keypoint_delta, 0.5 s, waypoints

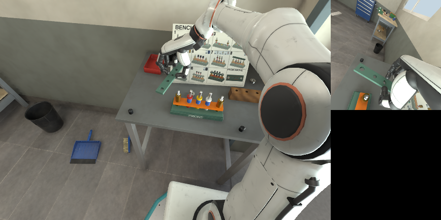R 30 435 545, -1 100 -5, -88 1 47, 15, tips 24 40 155, 25 89 156, 9 64 89, -15 61 79, -31 60 72. Base. Camera 597, 0 78 63, 100 0 0

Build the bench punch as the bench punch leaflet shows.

R563498465473501504515501506t502521490i504481490m500500500r500501500l501500500 B500500500
